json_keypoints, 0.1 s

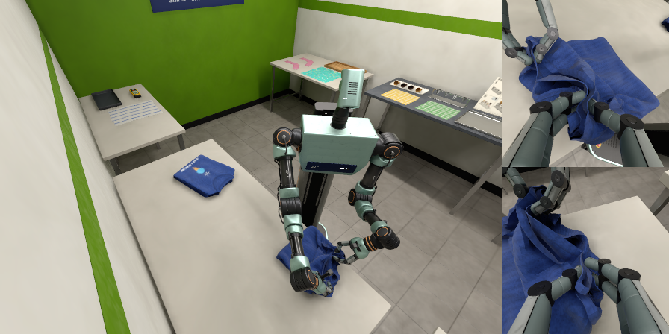R 551 -13 863, -32 54 -78, 87 49 -2, 0, tips 0 -7 143, 12 7 145, -12 7 145. L 430 47 887, 5 -70 -72, -95 -26 19, 0, tips 0 8 143, 12 -7 145, -12 -9 146. Base. Camera 989 -277 1895, -74 -9 -67, -12 99 0
{"right": {"points": [589.0, -78.0, 956.5, 542.1, -18.1, 863.2, 559.6, -8.4, 862.8], "thumb": [0.0, -6.8, 143.4], "index": [11.5, 7.0, 145.3], "middle": [-11.5, 7.2, 145.2]}, "left": {"points": [424.6, 130.2, 972.8, 420.8, 44.0, 888.7, 439.7, 49.2, 884.9], "thumb": [0.0, 7.5, 143.3], "index": [11.5, -7.2, 145.0], "middle": [-11.5, -9.0, 145.7]}, "base": [0.0, 0.0, 0.000]}

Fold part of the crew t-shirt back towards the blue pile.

{"right": {"points": [585.1, -80.4, 946.7, 541.5, -18.5, 853.1, 559.0, -8.8, 853.5], "thumb": [0.0, 2.3, 139.2], "index": [11.5, -0.7, 141.9], "middle": [-11.5, -0.5, 142.1]}, "left": {"points": [424.4, 130.3, 972.9, 420.6, 44.1, 888.8, 439.5, 49.3, 885.1], "thumb": [0.0, -1.6, 139.1], "index": [11.5, -0.2, 141.9], "middle": [-11.5, -0.6, 142.3]}, "base": [-0.1, 0.1, 0.000]}
